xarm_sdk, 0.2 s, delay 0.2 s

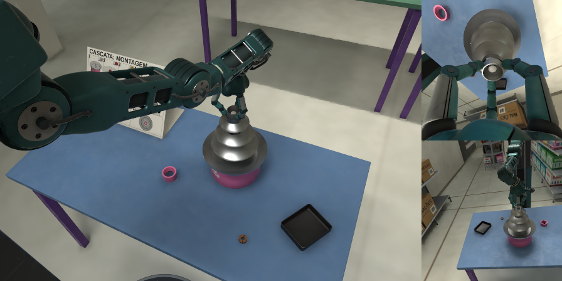R 586 -108 1036, 0 -1 -100, 45 -90 0, 40, tips 0 -27 153, 26 15 153, -24 14 153. Camera -120 -413 1781, 57 32 -75, 42 -91 -7
arm.set_servo_cartesian([586.5, -108.5, 1035.6, 179.8, 0.2, 26.5])
arm.set_gripper_position(232)
arm.move_thumb(0.0, -27.1, 153.1)
arm.move_index(26.3, 15.2, 153.3)
arm.move_middle(-24.3, 14.0, 153.1)

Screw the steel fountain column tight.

arm.set_servo_cartesian([586.4, -108.8, 1035.2, 179.5, 0.1, 18.1])
arm.set_gripper_position(125)
arm.move_thumb(0.0, -5.1, 142.0)
arm.move_index(-4.0, -2.3, 135.9)
arm.move_middle(4.8, -2.9, 135.6)
